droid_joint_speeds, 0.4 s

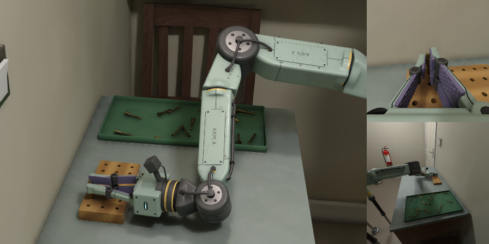R joints 6 100 -121 101 14 -98 -57, 856 251 58, 98 -19 -7, -19 -98 0, 5. Torso joints 603. Base. Camera 635 1270 790, 4 -87 -49, -100 -7 4

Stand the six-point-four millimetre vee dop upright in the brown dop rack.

[0.00, -0.01, -0.01, 0.00, -0.01, 0.00, 0.01, 0.83, 0.000, 0.000, 0.000, 0.000]
